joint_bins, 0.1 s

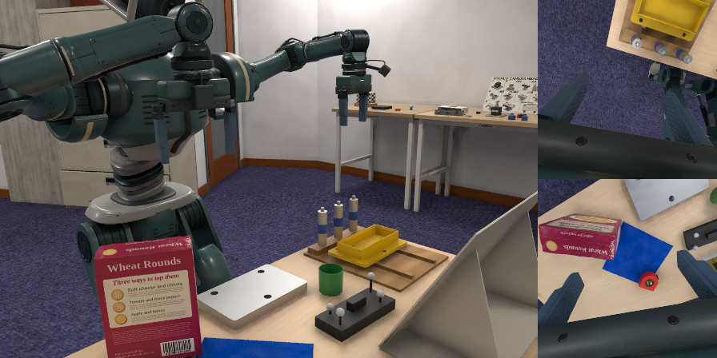R joints 99 43 -76 114 -76 105 -90, 387 -154 1098, 0 0 -100, 28 96 0, 110. L joints 31 105 -20 115 107 -95 19, 315 451 1079, 0 1 -100, 0 -100 -1, 86. Torso joints 404. Base. Camera 992 -625 1249, -66 70 -26, 73 68 -3

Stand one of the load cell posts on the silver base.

129 131 128 129 129 128 139 255 126 126 128 132 126 130 132 191 127 128 128 128
